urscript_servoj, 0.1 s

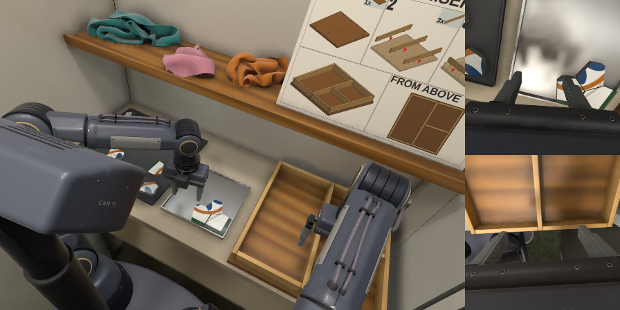R joints 1 -14 -2 86 -21 105 -9, 279 -362 173, 0 0 -100, 0 -100 0, 110. L joints -21 18 25 98 -22 81 63, 347 32 49, 0 0 -100, 19 -98 0, 64. Torso joints 305. Base. Camera -87 -225 717, 68 21 -70, 41 -91 12
servoj([0.0213, -0.2369, -0.0384, 1.5029, -0.3709, 1.8363, -0.1631]) # right
rq_move(0) # right
servoj([-0.3667, 0.3096, 0.4383, 1.7188, -0.3778, 1.4106, 1.1017]) # left
rq_move(107) # left
set_torso([0.305])
set_base([0.000, 0.000, 0.0000])

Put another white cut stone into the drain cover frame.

servoj([-0.2470, 0.2414, 0.4095, 1.7368, -0.3766, 1.4127, 0.8505]) # left
rq_move(112) # left
